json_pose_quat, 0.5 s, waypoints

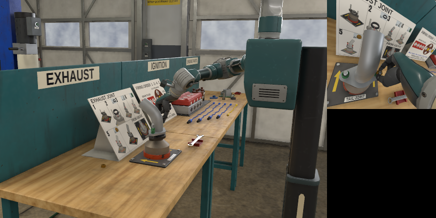R 498 -150 165, 3 10 -99, 90 -44 -2, 3, tips 17 34 124, 17 60 125, 6 44 66, -9 40 58, -21 40 53. Base. Camera -5 1110 491, 36 -91 -20, -93 -37 2
{"arm": {"position": [0.498, -0.150, 0.165], "rotation": [0.035, -0.849, -0.526, -0.040], "gripper": 0.003, "thumb": [0.017, 0.034, 0.124], "index": [0.017, 0.060, 0.125], "middle": [0.006, 0.044, 0.066], "ring": [-0.009, 0.040, 0.058], "little": [-0.021, 0.040, 0.053]}, "base": [0.000, 0.000, 0.000]}

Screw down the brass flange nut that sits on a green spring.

{"arm": {"position": [0.496, -0.149, 0.164], "rotation": [0.035, -0.886, -0.462, -0.035], "gripper": 0.000, "thumb": [0.019, 0.046, 0.119], "index": [0.017, 0.047, 0.121], "middle": [0.006, 0.045, 0.063], "ring": [-0.010, 0.043, 0.056], "little": [-0.021, 0.041, 0.051]}}
